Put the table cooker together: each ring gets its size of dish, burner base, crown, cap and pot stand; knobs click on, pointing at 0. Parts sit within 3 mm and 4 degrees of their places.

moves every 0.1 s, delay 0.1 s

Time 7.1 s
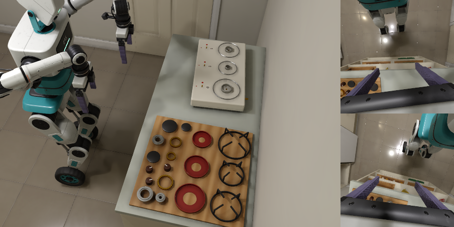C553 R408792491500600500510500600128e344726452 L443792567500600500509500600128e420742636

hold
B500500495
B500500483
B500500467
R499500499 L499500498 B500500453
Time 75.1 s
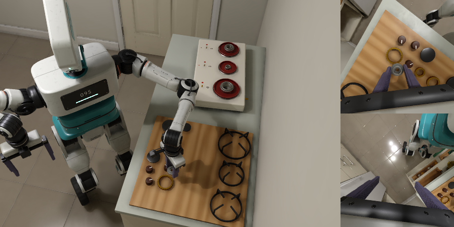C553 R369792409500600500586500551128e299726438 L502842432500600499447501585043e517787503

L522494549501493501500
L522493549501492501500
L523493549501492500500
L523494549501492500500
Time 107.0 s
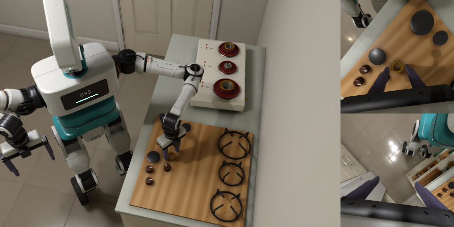C553 R369792409500600500586500551128e299726438 L499852457500600499577501564058e524789528

L500508500
L500505500
hold
L500501500
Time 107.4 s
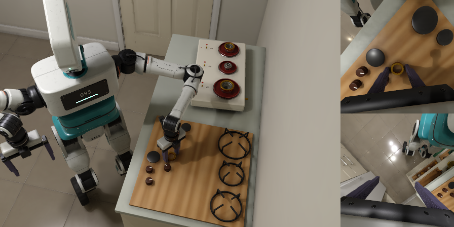C553 R369792409500600500586500551128e299726438 L499856457500600499577500564058e524790528

L500500500500500500480
L500500500
hold
hold
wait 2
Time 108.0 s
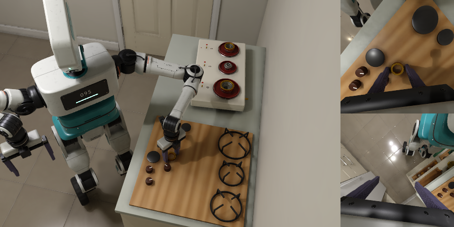C553 R369792409500600500586500551128e299726438 L499856457500600500577500564058e524790528

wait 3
L500500500500500500492
hold
hold
L500491501
L501481503
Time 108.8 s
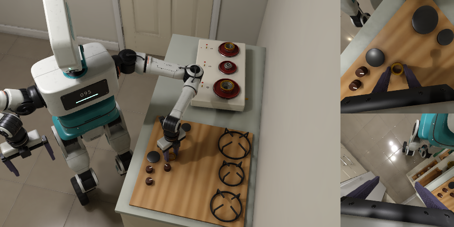C553 R369792409500600500586500551128e299726438 L499856457500600500577500564045e524790528

L507477511500498500500
L513478522500496500500
L519482533500492500500
L523487541500488500500
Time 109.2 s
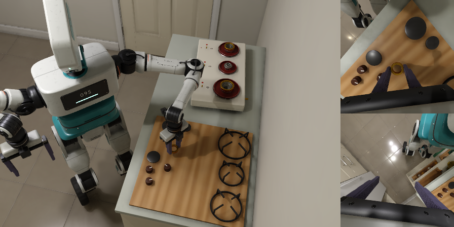C553 R369792409500600500586500551128e299726438 L502847462500600499575501566045e525786534

L525489544500485500500
L525490544501484501500
L525490543501484501500
L525490543501483500500
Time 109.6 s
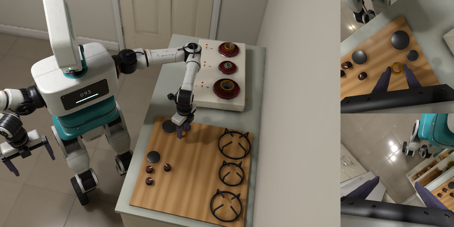C553 R369792409500600500586500551128e299726438 L513842480500600498559501581045e523782556

L524490543501482500500
L524490542501483500500
L524490541501483500500
L523490540501482500500
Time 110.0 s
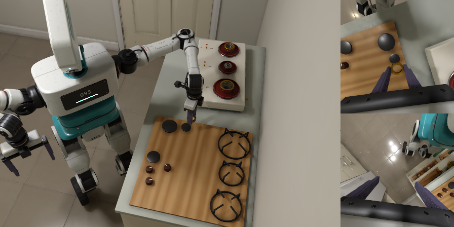C553 R369792409500600500586500551128e299726438 L524837499500600499536501593045e515776575

L522490539501482500500e481495527
L522491539501483499500e481498524
L522491538500483499500
L522491538500483500500
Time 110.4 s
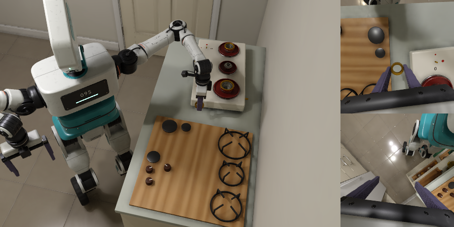C553 R369792409500600500586500551128e299727438 L535833519500600499506501600045e506773587

L522492539501483500500
L522492539501482500500
L523492539501482500500
L523493539501483500500e490501509
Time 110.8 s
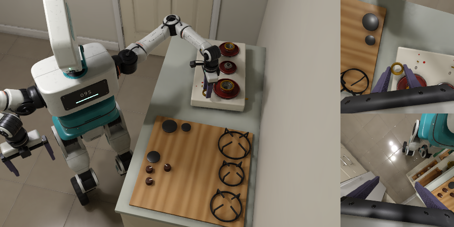C553 R369792409500600500586500551128e299727438 L544829534500600499482501598045e499771594

L523494540500483499500
L523494540500482499500
L524496542501482500500
L525499542501483500500
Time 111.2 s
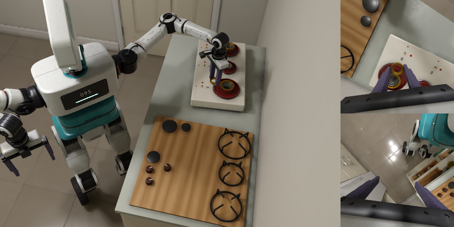C553 R369792409500600500586500551128e299726438 L555826554500600499453501588045e495771598

L525500543501483499500
L525501545501483499500e503503498
L526502545501484499500
L526503543501486500500
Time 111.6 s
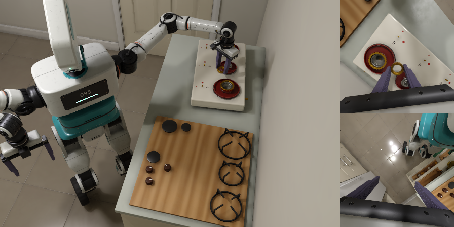C553 R368792409500600500586500551128e299726438 L566827574500600499432500573045e495770597

L523504539501489500500
L519506532501492499500
L513510521501495498500
L508513511
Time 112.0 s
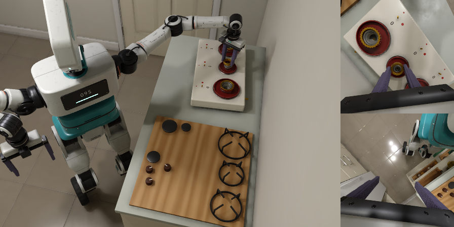C553 R369792409500600500586500551128e299726438 L575829590499600499421500561045e501771593

L504509504
hold
hold
hold
L500502499
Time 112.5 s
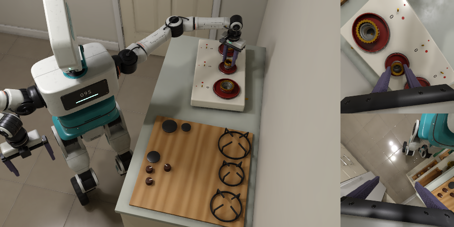C553 R369792409500600500586500551128e299726438 L577832592500600500421500561045e502771592

L500505498
L500506499
L500505500
L500504500
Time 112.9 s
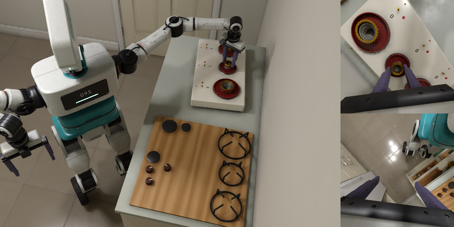C553 R369792409500600500586500551128e299726438 L577834591500600500421500561045e502771592

L500503500
L500503499
hold
hold
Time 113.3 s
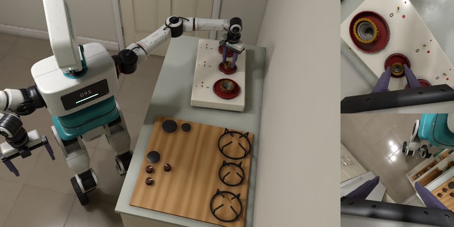C553 R369792409500600500586500551128e299726438 L577836591500600500421500561045e501772592

hold
L500500500500500501514
L500500500500500501513
L500500500500500500500
hold
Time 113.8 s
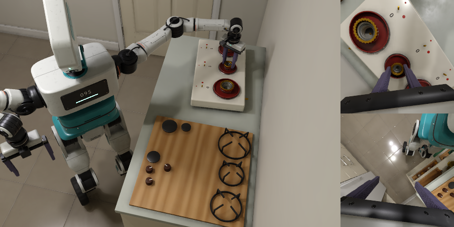C553 R369792409500600500586500551128e299726438 L577836591500600500421500561046e502772592

hold
hold
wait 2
L499491499
L497482496
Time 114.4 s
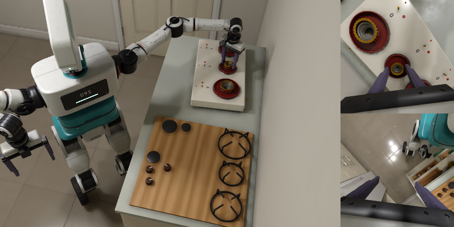C553 R369792409500600500586500551128e299726438 L577836591500600500421500561058e502772592

L489480487500503500500e490498508
L480483477499507500500e484500514
L472489468499512501500
L466497463499516502532
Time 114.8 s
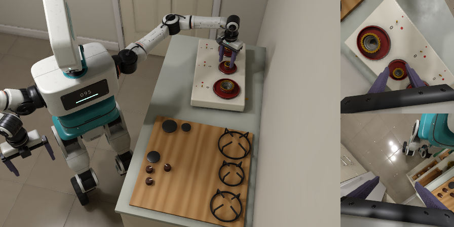C553 R369792409500600500586500551128e299726438 L571827584500600499425501567058e498771595

L466500461498517502500
L467500462497518502500
L468501464498519503500e493503505
L469502465498518503500e496504503
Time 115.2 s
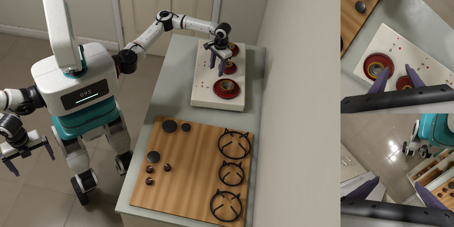C553 R369792409500600500586500551128e299726438 L556827567498600498446501584068e490770601

L471504466498518503500e499503501
L471505467499519503500e500501500
L471506468499519503500e503501498
L472507469499518504500e505502497
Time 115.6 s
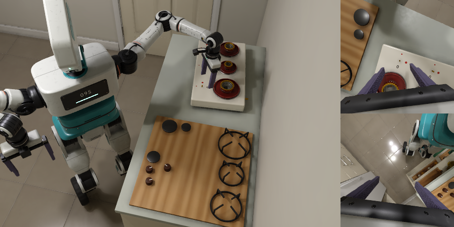C553 R369792409500600500586500551128e299726438 L543829553495600498471500596090e489771602

L473507469499518503500e508503495
L473507469499518503500e509503494
L472506468499518503500e512503492
L472507468500518503500
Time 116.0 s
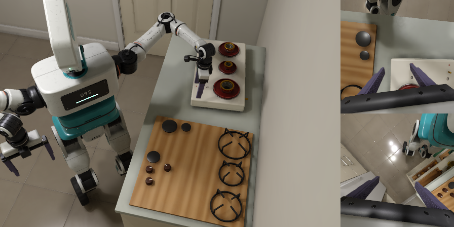C553 R369792409500600500586500551128e299727438 L531832539490599500499500600090e492772600

L472507468500518502500
L470508467500518503500
L470508466500517503500
L469511465500517502500
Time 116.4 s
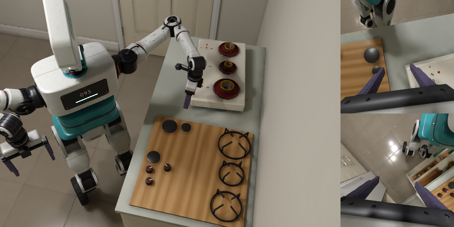C553 R369792409500600500586500551128e299726438 L519834526488599503523500597090e500773594

L468515464500517502500
L469518464500517502500
L472518468500514502500
L476515473500510502500
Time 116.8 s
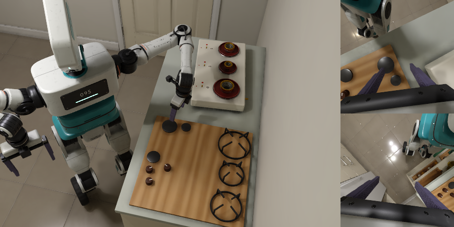C553 R369792409500600500586500551128e299726438 L504842509486599508551500586090e512775581

L481511479500506501500
L487508486500503500500
L494504493
L498501498
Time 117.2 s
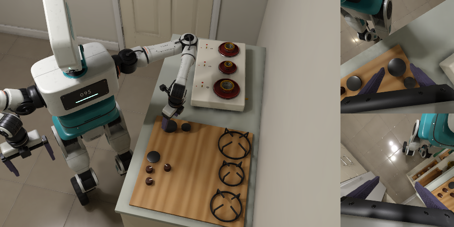C553 R369792409500600500586500551128e299726438 L497846501486598510557499582090e518778568

hold
hold
L500507499
L500515499500500501500
L501517500
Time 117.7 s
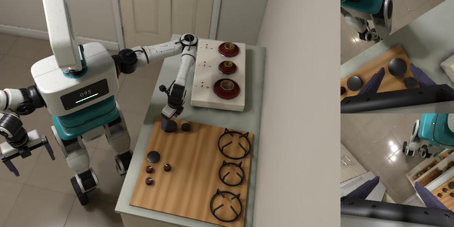C553 R369792409500600500586500551128e299726438 L496848500486599510557500582090e519779568

L501514500
L500511500
L499508499
L500505500
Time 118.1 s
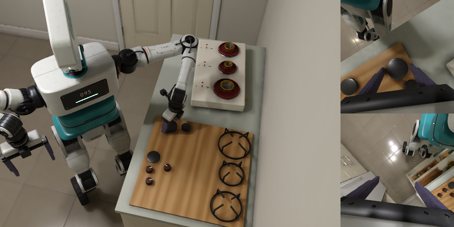C553 R369792409500600500586500551128e299726438 L496854500485598510557500582090e519780567

hold
hold
L500500500499500500480
hold
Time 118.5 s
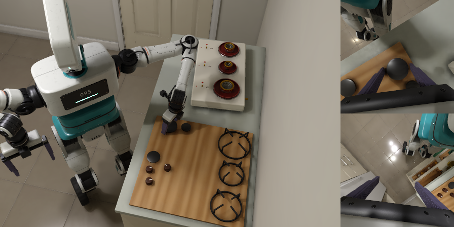C553 R369792409500600500586500551128e299726438 L496855500485598510557500582090e519780567

L500500500500500500500
hold
hold
hold
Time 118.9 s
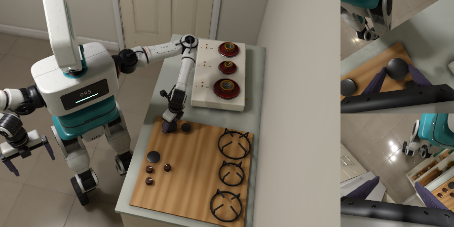C553 R369792409500600500586500551128e299726438 L496856500485598510557501582077e519780568

hold
L500500500500500500492
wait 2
L500490500
L503480502
L511475508500498500500
L521474514500494500500
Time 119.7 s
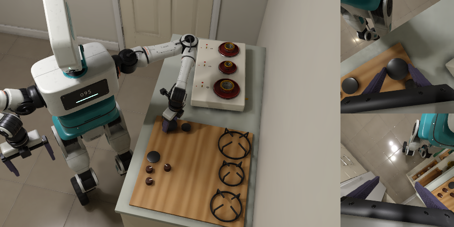C553 R369792409500600500586500551128e299726438 L497853500485598509557501582077e518779568

L530477521500489500500
L537481526500485500500e484495529
L538483526501482500500
L535484524501482500500
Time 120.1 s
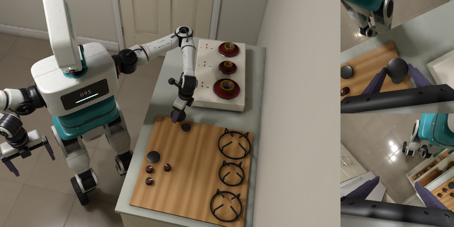C553 R369792409500600500586500551128e299726438 L509841509484598507544501590077e512776580

L533486524501482500500
L532487523500482499500
L532489522500482499500
L532489522501481499500
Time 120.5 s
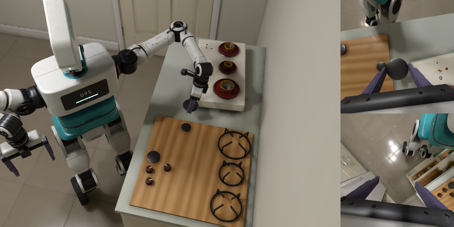C553 R369792409500600500586500551128e299726438 L523835519482598503520501598077e506774587

L531490521501482500500
L531490521501482500500
L531489521501482499500
L531490522500482499500e499501501
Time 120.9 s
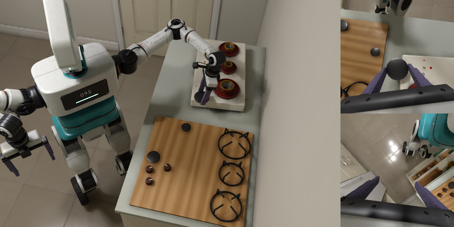C553 R369792409500600500586500551128e299726438 L537831528482598498492501600077e504773590

L532491523500482499500e501502499
L533491523501482499500e504501496
L535494523501482500500e506501493
L537498525500482500500e508502491
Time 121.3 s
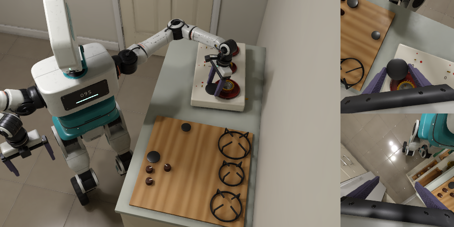C553 R369792409500600500586500551128e299727438 L553826539483598493461500592077e505773589

L535502524500485499500
L531504521501488499500
L522508515501493499500
L512512508
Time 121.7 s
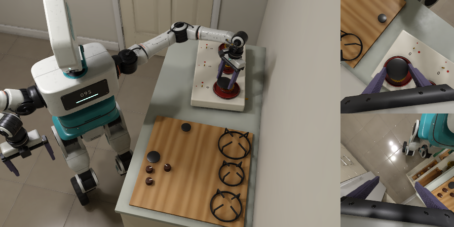C553 R369792409500600500586500551128e299727438 L568826550485598489441500580077e509774584

L505509504
hold
hold
hold
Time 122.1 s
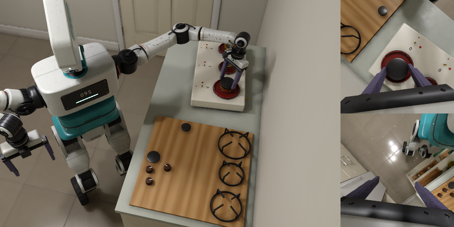C553 R369792409500600500586500551128e299727438 L571830552486598489439500579077e510774583

L501502498
L501505498
L500505498
L500504499
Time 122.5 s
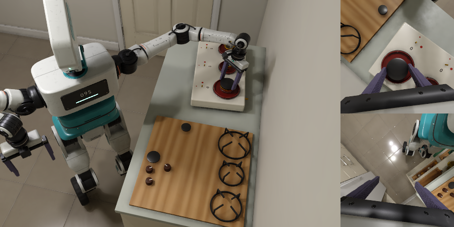C553 R369792409500600500586500551128e299726438 L571832552486598489439500579077e510774583

L500503500
L500503500
L500502500
L500501500
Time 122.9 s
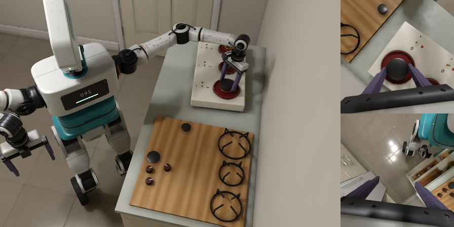C553 R369792409500600500586500551128e299726438 L571833551486598489439500579077e510774583

hold
hold
L500501500500500500514
L500501500500500500513
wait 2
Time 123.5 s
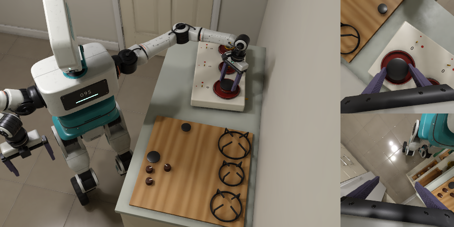C553 R369792409500600500586500551128e299726438 L571833551486598489439501579089e510774583

hold
hold
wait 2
L500490500
L498481497
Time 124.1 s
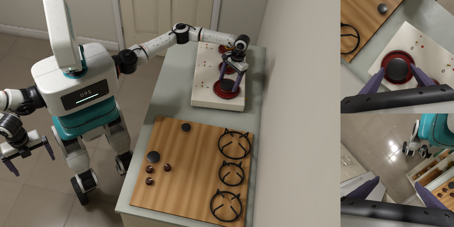C553 R369792409500600500586500551128e299726438 L571833551486598489439500579090e510774583

L492480487500503500500
L485484475501507499500
L478491465502512498500
L473498460502517497486
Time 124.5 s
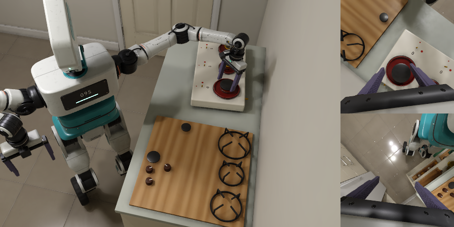C553 R369792409500600500586500551128e299726438 L567825544487599491445500584090e510774583

L471502458502520496500
L471503458501522496500
L470504458501523496500
L468505459500524495500
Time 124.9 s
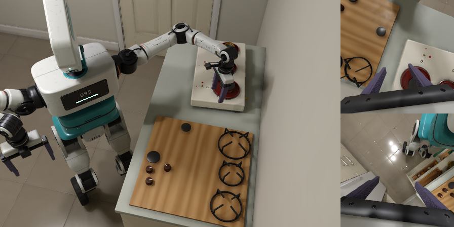C553 R369792409500600500586500551128e299726438 L556826528491600497470500595080e510774582

L467505459500525495500
L467505460500526495500
L467505460499527495500
L466505461498527495500
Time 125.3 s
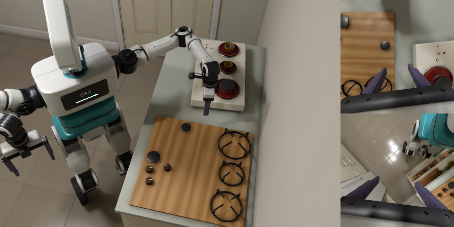C553 R369792409500600500586500551128e299726438 L539828507501600500513500599076e513775578

L464507462498527495500
L464510463497527495500
L463512463496526496500
Re499500500 L463513464496526496500e509504478
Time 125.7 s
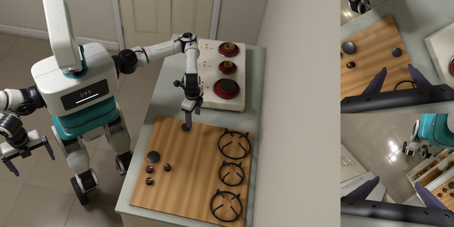C553 R369792409500600500586500551128e299726438 L523832491509599495552500585076e518778569

L462513465496526496500e510503476
L461512465495526496500
L460513466495525497500
L459513467495524498500
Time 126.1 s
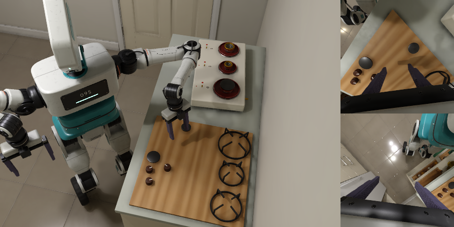C553 R369792409500600500586500551128e299727438 L506837475512598485581500558076e522780558

L458513467495523498500
L459513469495521499500
L463511472495518499500
L468510477496514499500
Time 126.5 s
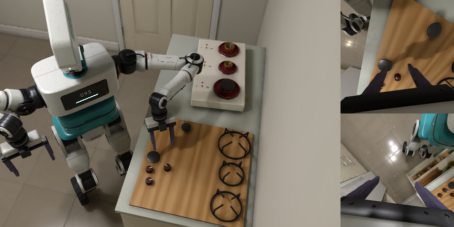C553 R369792409500600500586500551128e299726438 L488843461508596475596500528076e525785542

L475507483498508500500
L483505488499503501500
L492503494
hold
